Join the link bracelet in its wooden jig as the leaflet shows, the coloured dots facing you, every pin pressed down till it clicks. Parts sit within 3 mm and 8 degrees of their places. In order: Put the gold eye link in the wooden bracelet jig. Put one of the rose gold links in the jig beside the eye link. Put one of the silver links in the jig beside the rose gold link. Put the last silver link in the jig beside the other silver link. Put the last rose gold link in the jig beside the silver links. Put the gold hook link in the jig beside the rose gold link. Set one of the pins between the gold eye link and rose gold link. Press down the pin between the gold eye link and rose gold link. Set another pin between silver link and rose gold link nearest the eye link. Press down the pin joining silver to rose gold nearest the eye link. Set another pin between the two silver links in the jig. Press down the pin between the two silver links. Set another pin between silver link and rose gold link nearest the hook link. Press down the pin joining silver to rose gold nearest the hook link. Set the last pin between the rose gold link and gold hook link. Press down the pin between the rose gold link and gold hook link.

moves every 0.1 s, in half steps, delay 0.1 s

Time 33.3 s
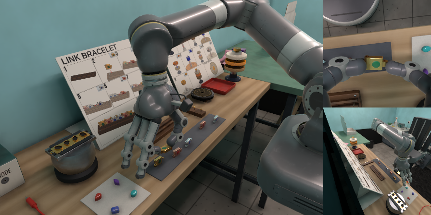C528 R500600376512598485430498429027t500472658i530601674m500523660r470600673e565525451

R504500504497440494500
R504500504497440494500
R504500502499440492500e469476476
R506500503501440492500
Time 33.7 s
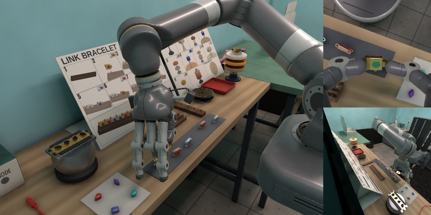C528 R501600377522597490469498405027t500472658i530601674m500523660r470600673e560521448

R504500502501440492500
R506500503501440492500e471472471
R506500503501440492500
R506500503503440492500
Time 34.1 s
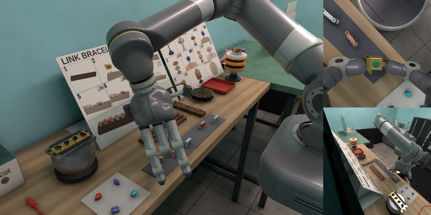C528 R502600378530596501510498400027t500472658i530601674m500523660r470600673e553515441

R508498501505440494500e479470469
R508500501505446494500e485476474
R506502503503452494500e489478477
R504512500502464496500
